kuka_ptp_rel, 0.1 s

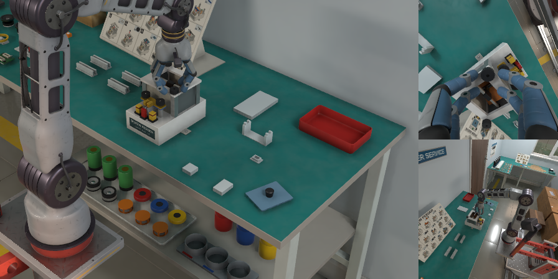R joints 4 0 112 4 66 -147, 728 -11 153, 4 6 -100, -79 61 0, 35, tips 18 -25 147, 18 25 147, -18 24 146, -18 -24 147. Torso joints 156. Base. Camera -389 -1053 1100, 62 51 -59, 64 -76 2

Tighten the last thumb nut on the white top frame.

PTP_REL {A1 -0.04, A2 -0.09, A3 0.09, A4 0.11, A5 0.25, A6 -4.12}
GRIP(34.5)
